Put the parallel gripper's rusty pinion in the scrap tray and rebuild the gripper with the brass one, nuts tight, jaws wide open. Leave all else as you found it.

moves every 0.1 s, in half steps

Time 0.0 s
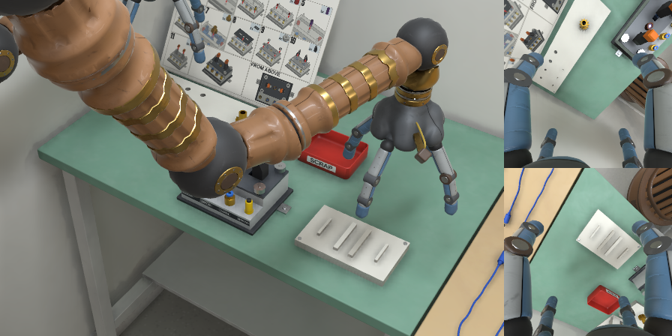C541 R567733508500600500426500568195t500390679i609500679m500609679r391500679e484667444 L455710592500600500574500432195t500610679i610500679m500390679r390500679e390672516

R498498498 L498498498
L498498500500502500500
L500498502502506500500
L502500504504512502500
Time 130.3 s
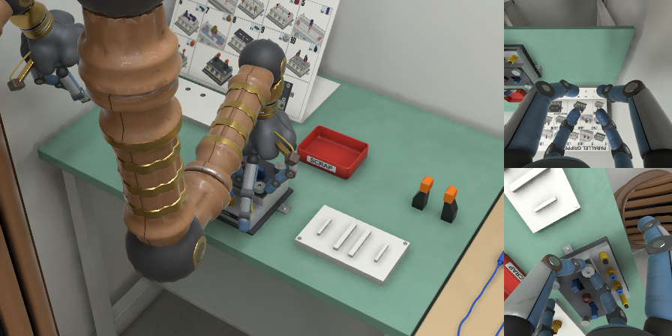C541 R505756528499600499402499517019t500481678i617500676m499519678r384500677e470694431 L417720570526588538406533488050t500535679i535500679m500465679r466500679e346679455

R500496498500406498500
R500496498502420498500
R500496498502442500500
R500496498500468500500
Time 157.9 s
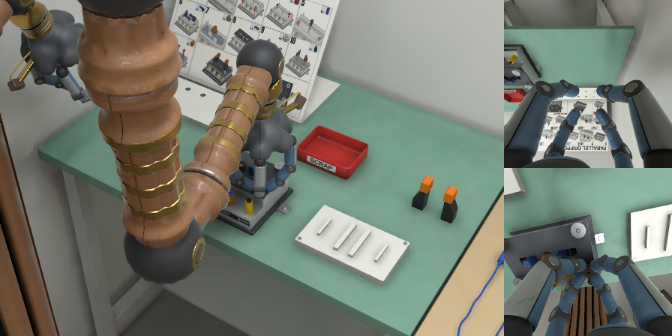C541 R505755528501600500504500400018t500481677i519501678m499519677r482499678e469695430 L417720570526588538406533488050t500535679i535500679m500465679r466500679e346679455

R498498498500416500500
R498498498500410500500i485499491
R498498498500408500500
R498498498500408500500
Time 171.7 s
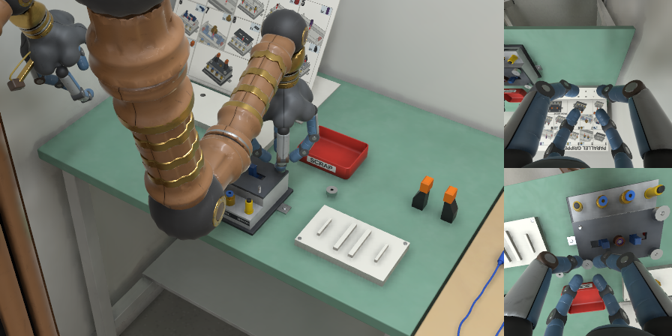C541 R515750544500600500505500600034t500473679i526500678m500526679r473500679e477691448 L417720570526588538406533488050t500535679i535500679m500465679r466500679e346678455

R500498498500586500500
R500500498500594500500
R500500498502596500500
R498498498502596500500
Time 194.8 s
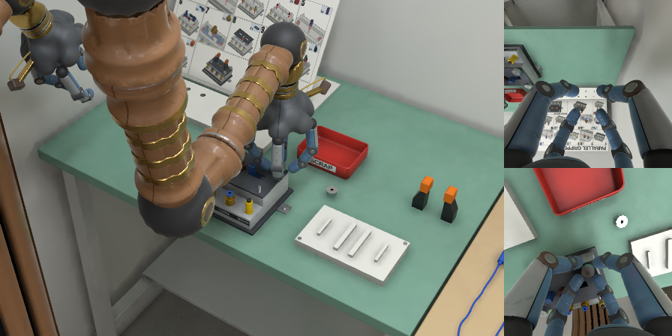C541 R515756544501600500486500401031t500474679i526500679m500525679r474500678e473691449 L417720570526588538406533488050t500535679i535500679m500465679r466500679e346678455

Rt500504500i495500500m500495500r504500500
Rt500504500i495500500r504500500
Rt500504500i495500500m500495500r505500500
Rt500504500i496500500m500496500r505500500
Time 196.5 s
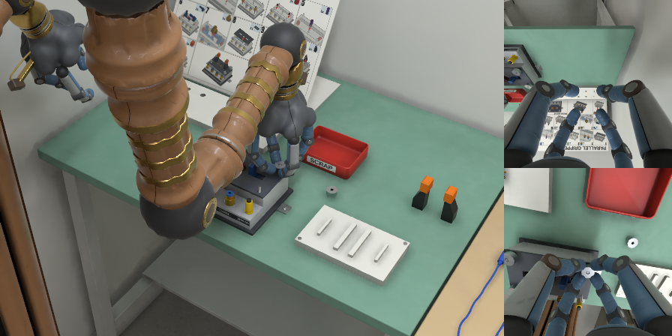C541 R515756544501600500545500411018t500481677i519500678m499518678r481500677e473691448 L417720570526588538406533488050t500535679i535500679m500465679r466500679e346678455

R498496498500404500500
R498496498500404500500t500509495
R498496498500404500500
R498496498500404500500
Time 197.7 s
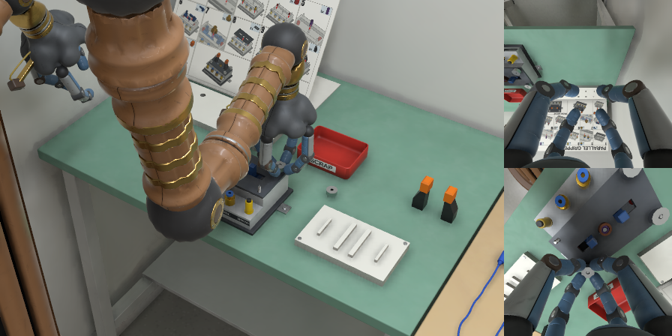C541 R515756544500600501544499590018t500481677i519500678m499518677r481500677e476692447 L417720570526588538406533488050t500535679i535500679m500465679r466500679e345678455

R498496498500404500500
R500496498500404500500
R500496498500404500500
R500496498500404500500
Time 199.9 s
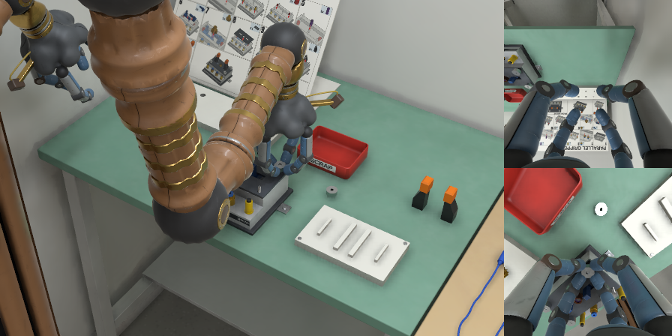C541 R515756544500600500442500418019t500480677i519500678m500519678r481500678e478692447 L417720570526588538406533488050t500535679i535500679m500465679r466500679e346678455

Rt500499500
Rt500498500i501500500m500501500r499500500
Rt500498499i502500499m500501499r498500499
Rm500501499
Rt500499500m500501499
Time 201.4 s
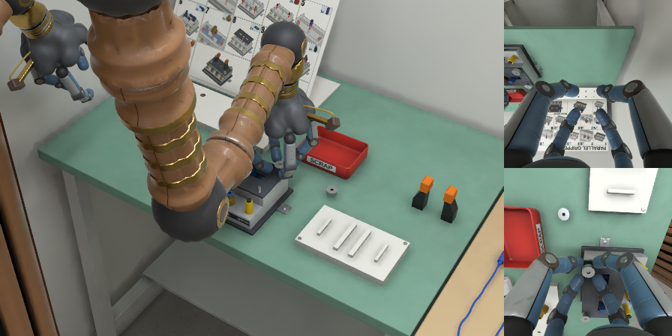C541 R515756544500600500401500486030t500475679i526500679m501525678r474500678e478691447 L417720570526588538406533488050t500535679i535500679m500465679r466500679e346678455

R498500498500596500500
R500500498500596500500m500501500
R498498498500596500500
R498498498500596500500
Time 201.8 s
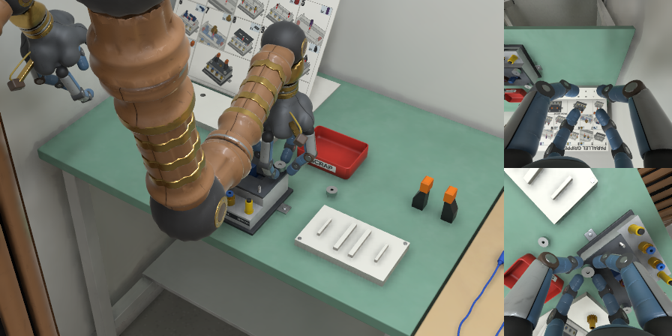C541 R515756544500600499417500556031t500475679i526500679m500525679r474500678e477691448 L417720570526588538406533488050t500535679i535500679m500465679r466500679e346678455

R500498498502596500500
R500500498502594500500
R500500498500594500500
R500498498500596500500
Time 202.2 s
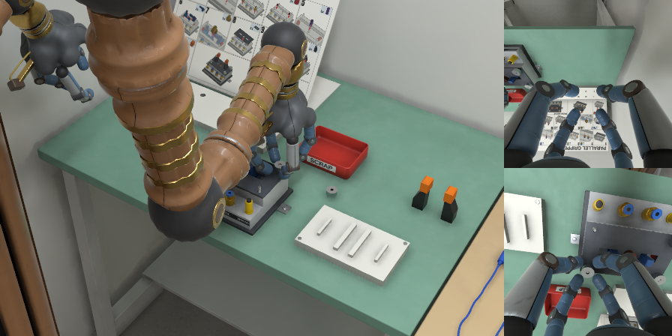C541 R515756544500600500476500597031t500475679i525500679m500526679r474500678e476691448 L417720570526588538406533488050t500535679i535500679m500465679r466500679e346678455

R500496498500596500500
R498500498500596500500
R500498498502596500500
R500498498502596500500
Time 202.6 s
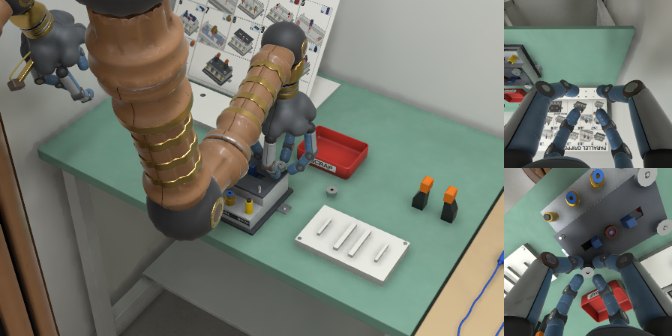C541 R515756544500600500540500592031t500475679i525500679m500526679r474500678e476692448 L417720570526588538406533488050t500535679i535500679m500465679r466500679e346678455

R498498498500596500500
R500498498500596500500
R498498498502596500500
R500500498502596500500
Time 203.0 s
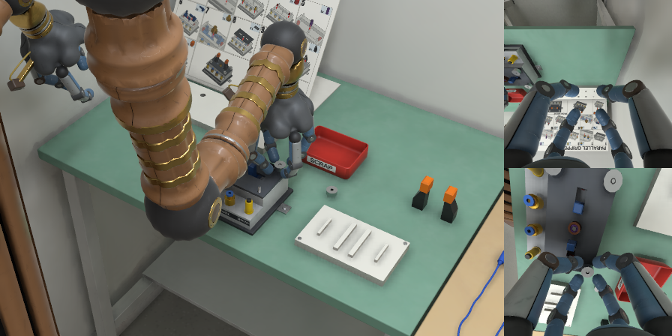C541 R515755544500600501595499532031t500475679i525500679m500526679r474500678e475692448 L417720570526588538406533488050t500535679i535500679m500465679r466500679e346678455

R500500498500596500500
R498498498500594500500
R500498498502594500500
R500500498502596500500
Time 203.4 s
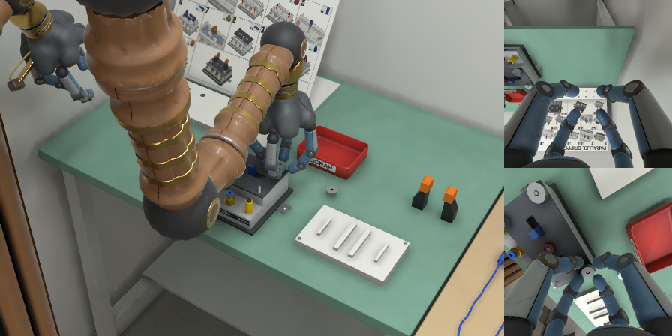C541 R515756544501600501592500461031t500475679i525500679m500526679r474500678e474692448 L417720570526588538406533488050t500535679i535500679m500465679r466500679e346678455

R498498498500596500500
R498498498500596500500
R498498498502596500500
R500498498502596500500
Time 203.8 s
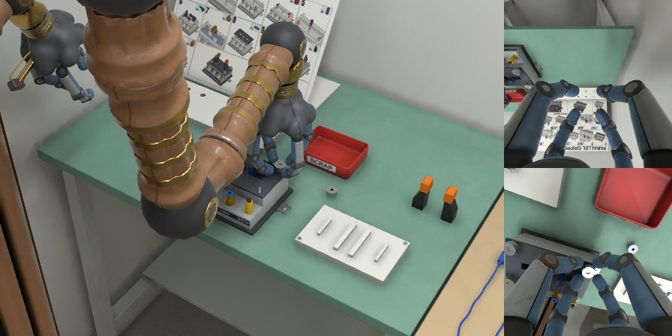C541 R515756544501600500541500409031t500475679i525500679m500526679r474500678e474692448 L417720570526588538406533488050t500535679i535500679m500465679r466500679e346678455

R500500498500588500500
R498500498500570500500
R498500498500548500500
R498498496500522500500
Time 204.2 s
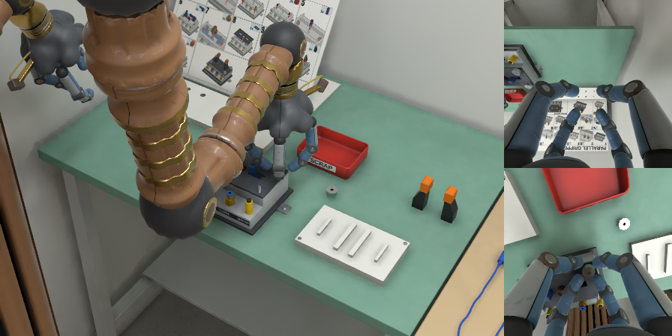C541 R515756544501600500488500401031t500475679i525500679m500526679r475500678e473691449 L417720570526588538406533488050t500535679i535500679m500465679r466500679e346678455

hold
hold
hold
Rt500504500i496500500m500496500r503500500
Rt500505500i495500500r504500500
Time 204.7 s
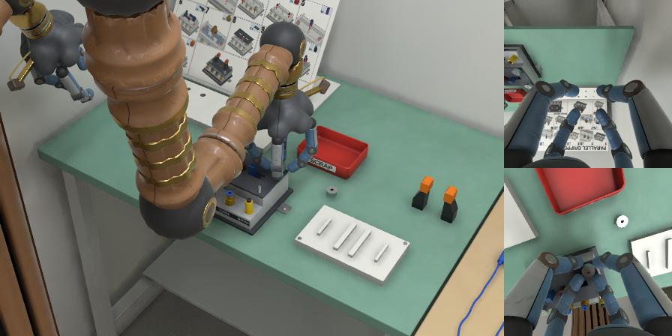C541 R515756544501600500486500401031t500475679i525500679m500526679r475500678e473691449 L417720570526588538406533488050t500535679i535500679m500465679r466500679e346678455

Rt500505500i495500500m500495500
Rt500505500i495500500m500495500r504500500
Ri500500499m500496500r504500500
R500500498t500503498i494500497m500496498r504500498
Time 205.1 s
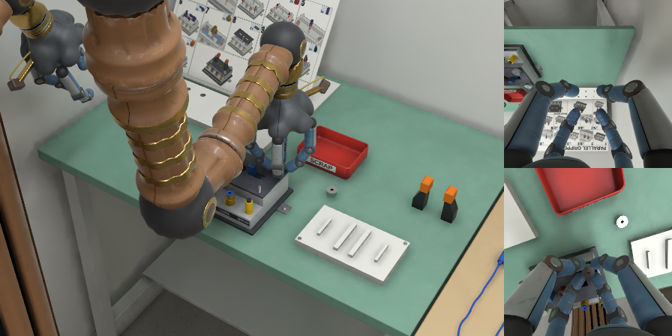C541 R515756544501600500486500401020t500480679i521500680m500520679r479500679e473691449 L417720570526588538406533488050t500535679i535500679m500465679r466500679e346678455

Rt500506496i490500494m500492495r507500495
Rt500507496i488500494m500490494r508500495
Rt500507496i488500494m500490494r509500495
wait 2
Rm501491495
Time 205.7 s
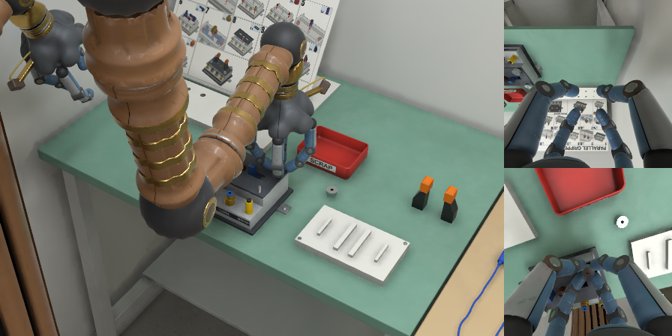C541 R515756544501600500486500401018t500481678i520500678m500519678r481500677e473691449 L417720570526588538406533488050t500535679i535500679m500465679r466500679e346678455

R498496498500494500500
R498496500500474500500
R500498500500448500500
R500498498500424500500t500507496i488499494m501489494r509500495
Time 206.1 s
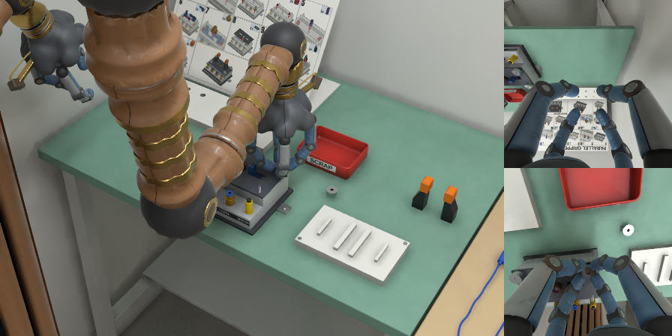C541 R515756544501600500515500401018t500482678i519500678m499519678r481500677e473691449 L417720570526588538406533488050t500535679i535500679m500465679r466500679e346678455

R498496498500410500500t500509495i486499493m501487493r512500494
R498496498500406500500t500510495i484499492m502485492r514500493
R500498498500404500500t500510494i484499491
R500498498500404500500
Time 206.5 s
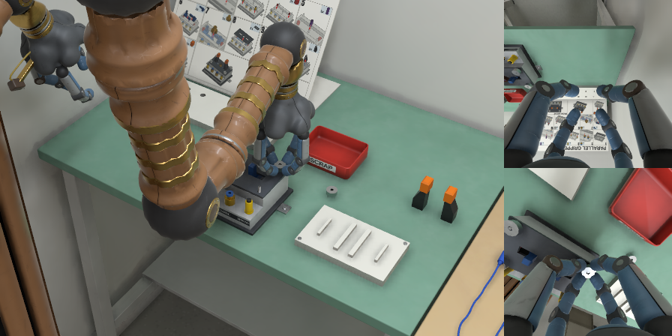C541 R515756544501600500570500429017t500482678i519500678m499519678r481500677e474692448 L417720570526588538406533488050t500535679i535500679m500465679r466500679e346678455

R498496498500404500500r514500492
R498496500500404500500e498500502
R500496500500404500500e498500504
R500496498500404500500
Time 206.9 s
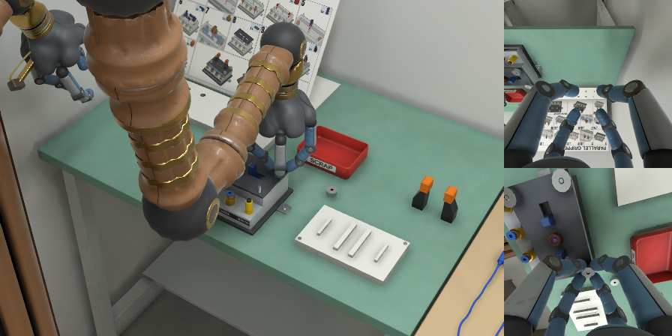C541 R515756544501600501600499504017t500482678i519500678m499519678r481500677e474692448 L417720570526588538406533488050t500535679i535500679m500465679r466500679e346678455

R500496498500404500500
R498496498500404500500
R498496498500404500500
R498496500500404500500
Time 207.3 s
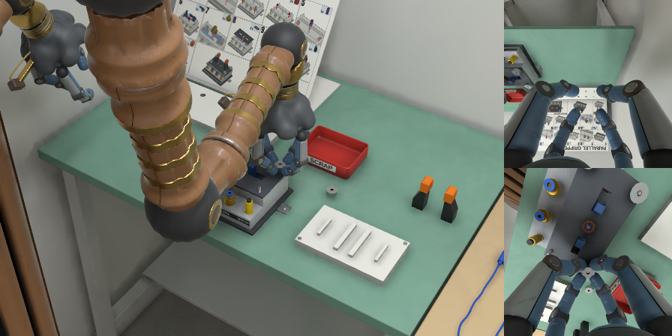C541 R515756544500600501577499563017t500482678i519500678m499519678r481500677e475692447 L417720570526588538406533488050t500535679i535500679m500465679r466500679e346678455

R498496500500404500500
R498496500500404500500m504486492
R498496500500404500500
R498496500500404500500
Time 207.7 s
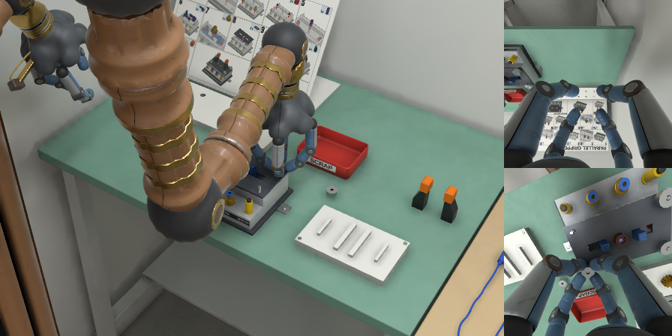C541 R515756544500600500505500600017t500482678i519499678m499519678r481500677e476692447 L417720570526588538406533488050t500535679i535500679m500465679r466500679e346678455

R498496500500404500500
R498496500500404500500
R498498500500404500500
R498498500500404498500
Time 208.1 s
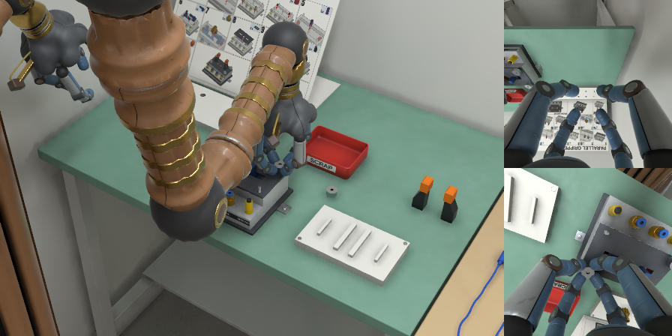C541 R515756544499600500437500577017t500481678i519499678m500518677r481500677e477692448 L417720570526588538406533488050t500535679i535500679m500465679r466500679e346678455

R498496500500404498500
R498496498500404500500
R498498498500404500500
R498496498500404500500
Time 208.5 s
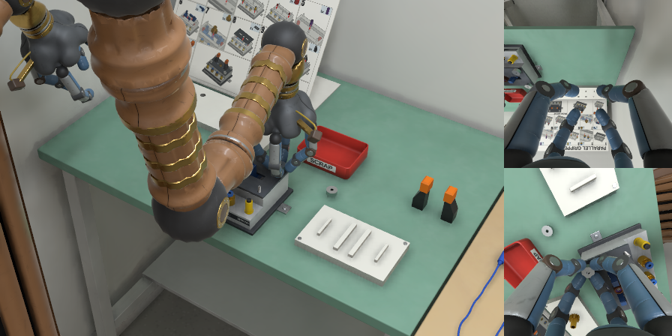C541 R515756544500600500401500515017t500481678i519499678m500519677r481500677e478692447 L417720570526588538406533488050t500535679i535500679m500465679r466500679e346678455

R498496498500404500500
R498498498500404500500
R498496498500404500500
R498496498500406500500
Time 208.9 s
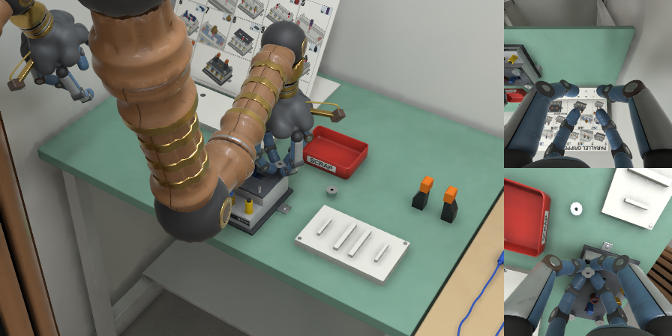C541 R515756544500600499412500452017t500481678i519499678m500519677r481500677e479691447 L417720570526588538406533488050t500535679i535500679m500465679r466500679e346678455

R498498498500422500500
R498498498502442500500
R498498498502468500500
R498498498500490500500i484502491m502486492r513500493
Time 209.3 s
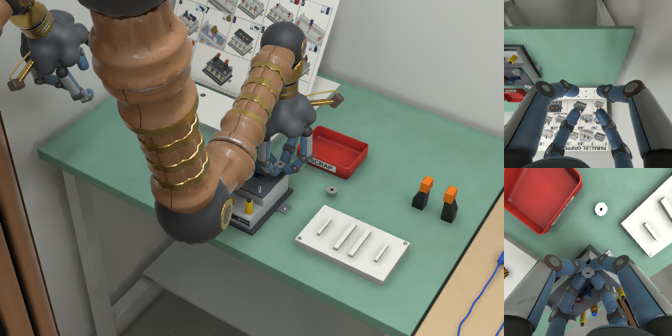C541 R515756544500600500442500418017t500481678i519499678m500519677r481500677e479692446 L417720570526588538406533488050t500535679i535500679m500465679r466500679e345678455

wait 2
Rt500506497i491501495m501492496r507500496
Rt500501500i499500500m500499500r501500500
Rt500499500i501500500m500501500r499500500
Rt500498500i501500500m500501500r498500500
Rt500498499i501500499m500502499r498500499
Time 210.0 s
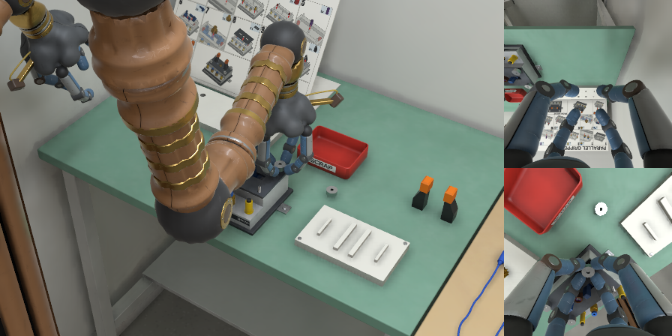C541 R515756544500600500442500418022t500479678i522499679m500520678r479500677e479692447 L417720570526588538406533488050t500535679i535500679m500465679r466500679e346678455

Rt500498499i502500499m500503499r497500499
Rr498500500
Ri502500500
Rt500499501m500501501
R500498498t500498501i502501501m500502501r498500501
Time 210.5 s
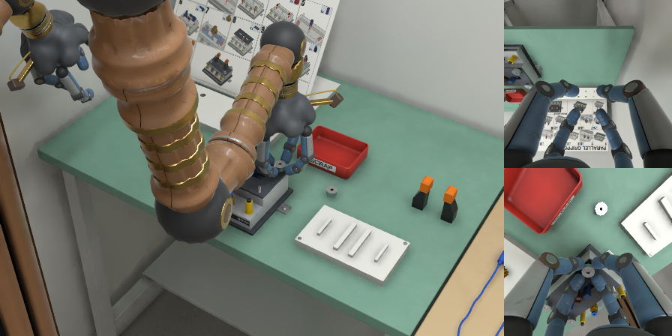C541 R515756544500600500442500418026t500477678i524499678m500523677r477500677e479692447 L417720570526588538406533488050t500535679i535500679m500465679r466500679e346678455

R500498498500510500500t500498501m500502501
R500498498500530500500t500498501m500502501
R500498498500552498500r498500501
R500498498500576498500i501500500
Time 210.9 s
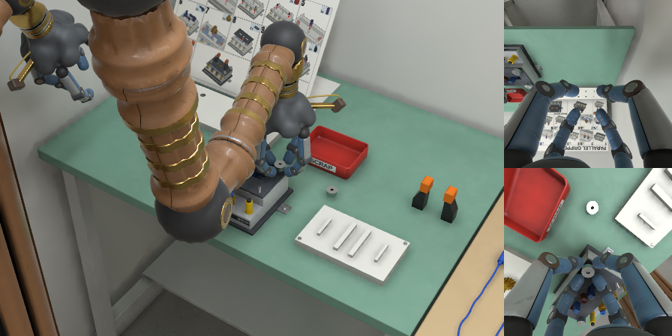C541 R515756544501600499426500433030t500475679i525500679m500525678r475500678e479692447 L417720570526588538406533488050t500535679i535500679m500465679r466500679e346678455

R498498498502592500500
R498500498502596500500
R500500498500596500500
R500498498500596500500
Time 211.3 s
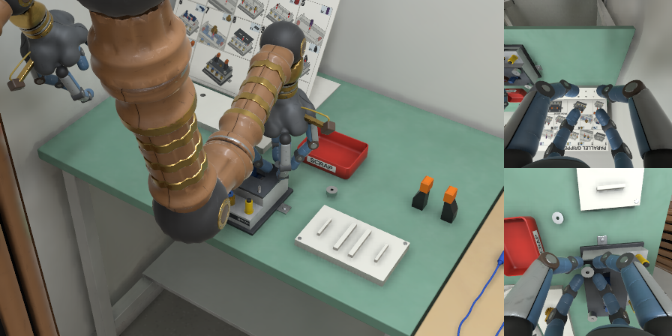C541 R515755544500600500400500499030t500475679i526500679m501525678r475500678e478692447 L417720569526588538406533488050t500535679i535500679m500465679r466500679e346678455

R500500500500596500500
R500498500500596500500
R500496498500596500500
R498498496502596500500
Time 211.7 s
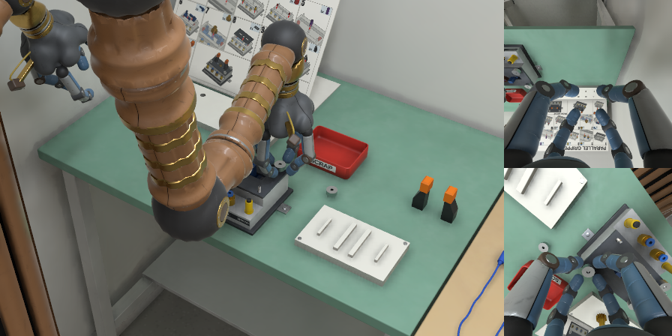C541 R515755544500600499425501567031t500475679i526500679m500525679r474500678e478691448 L417720570526588538406533488050t500535679i535500679m500465679r466500679e346679455

R498498496502594500500
R500498496500594502500e491500505
R500498500500596502500
R498500500500596500500
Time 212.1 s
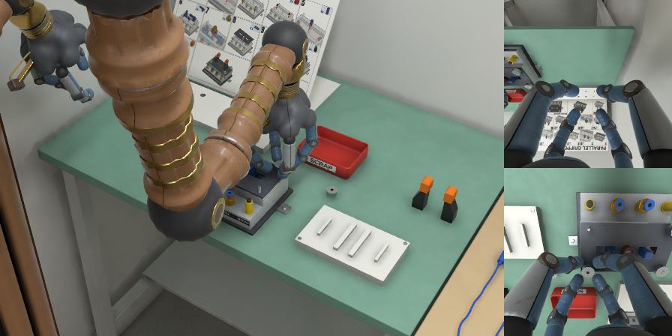C541 R515755544499600500480500598031t500475679i526500679m500525679r474500678e476692448 L417720569526588538406533488050t500535679i535500679m500465679r466500679e346679455

R500500498500596500500
R500500498500596500500
R500500498500596500500
R500498496502596500500
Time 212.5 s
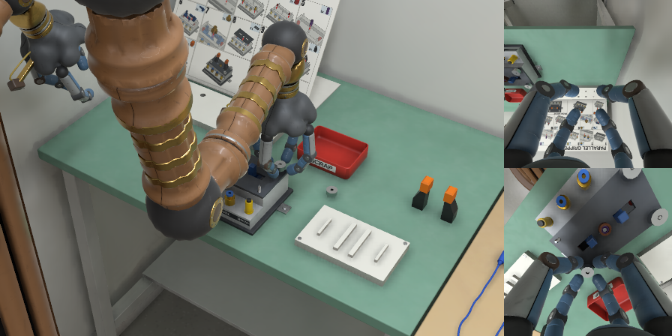C541 R515756544500600500559500581031t500475679i526500679m500525679r474500678e475692448 L417720570526588538406533488050t500535679i535500679m500465679r466500679e346679455

R498498498502596500500
R498500498500596500500
R500498498500594500500
R500498498500594500500
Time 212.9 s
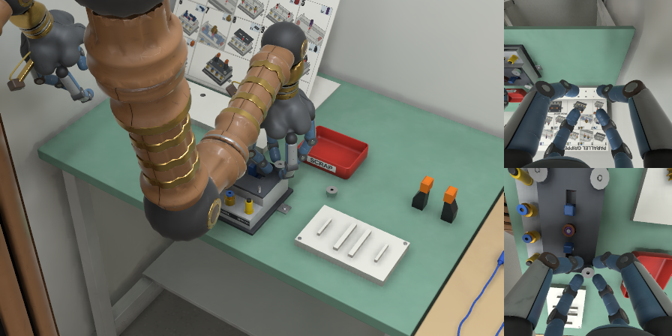C541 R515756544500600501598500520031t500475679i526500679m500525679r474500678e475692448 L417720570526588538406533488050t500535679i535500679m500465679r466500679e346679455

R500498498500596500500
R498498498502596500500
R498498498502596500500
R498500496500596500500
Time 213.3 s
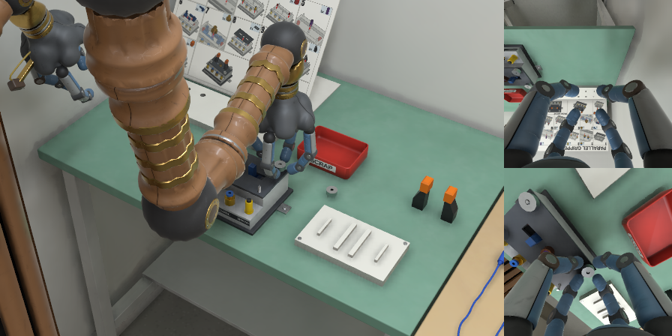C541 R515755544500600501586500449031t500475679i526500679m500525679r474500678e474692448 L417720570526588538406533488050t500535679i535500679m500465679r466500679e346679455

R498498498500596500500
R500498498500596500500
R500498498500596500500
R498500498500592500500
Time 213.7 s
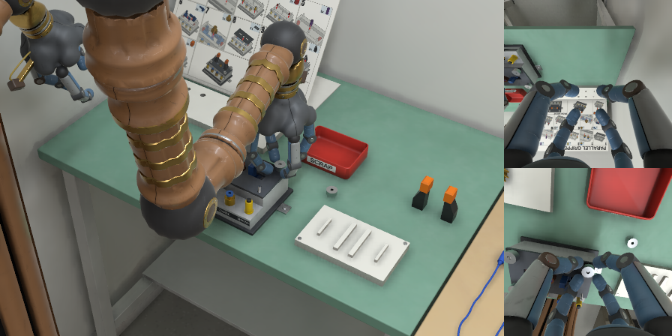C541 R515755544500600500529500404031t500475679i526500679m500525679r474500678e473692449 L417720570526588538406533488050t500535679i535500679m500465679r466500679e346679455

R498498498500576500500
R500498498500556498500
R500500498500530498500
hold
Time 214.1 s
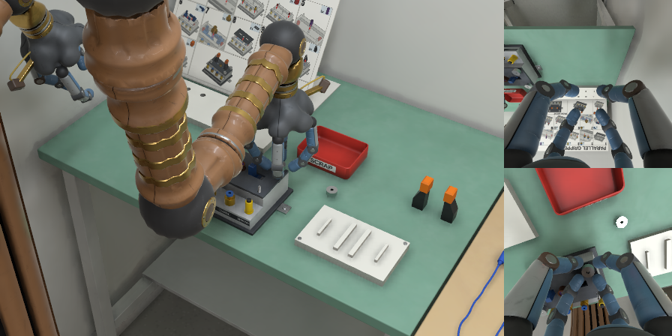C541 R515755544501600500487500401031t500475679i526500679m500525679r475500678e473692449 L417720570526588538406533488050t500535679i535500679m500465679r466500679e346679455

hold
hold
Rt500505500i496500500m500496500r504500500
hold
Rt500506500i495500500m500495500r504500500
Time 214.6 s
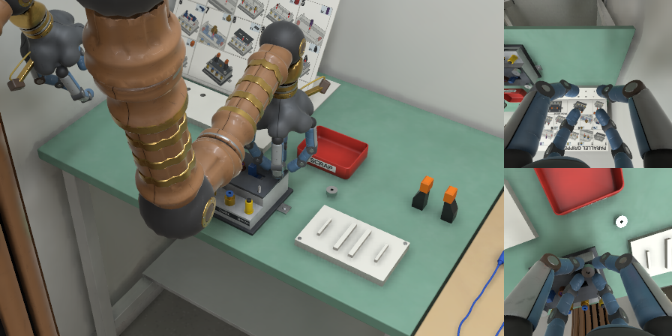C541 R515755544501600500486500401027t500477679i524500679m500524679r476500679e473692449 L417720570526588538406533488050t500535679i535500679m500465679r466500679e346679455

Rt500504500i495500500m500495500r505500500
Rt500501499i499500499m500499499r501500499
Rt500505496i494500496m500493496r506500496
Rt500510494i488500492m500487492r512500493
